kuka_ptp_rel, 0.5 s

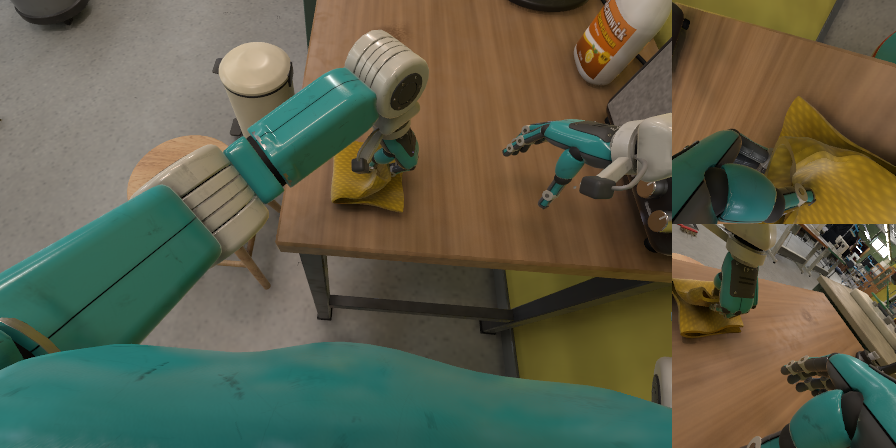R joints 14 37 8 123 57 -91 3, 325 -190 105, -7 16 -98, 93 37 0, 60, tips 10 -4 82, 14 66 83, 2 66 83, -8 66 81, -18 66 69. L joints 56 -2 -53 68 42 -89 -46, 368 -33 28, 12 41 -90, 5 91 42, 3, tips 11 -19 84, 15 -32 83, 3 -31 83, -9 -29 81, -17 -30 72. Torso joints 308. Camera 108 4 414, 41 4 -91, 8 -100 0

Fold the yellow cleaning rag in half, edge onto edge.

R: GRIP(60.5)
L: PTP_REL {A1 -1.84, A2 1.39, A3 -2.48, A4 6.56, A5 -1.10, A6 0.21, A7 -2.15}
L: GRIP(0.0)
L: SET_thumb({thumb_x -3.3, thumb_y 20.0, thumb_z 12.1})
L: SET_index({index_x 1.6, index_y -17.5, index_z 7.5})
L: SET_middle({middle_x -1.3, middle_y -14.8, middle_z 4.9})
L: SET_ring({ring_x -2.7, ring_y -13.2, ring_z 2.0})
L: SET_little({little_x -3.3, little_y -12.4, little_z 1.9})
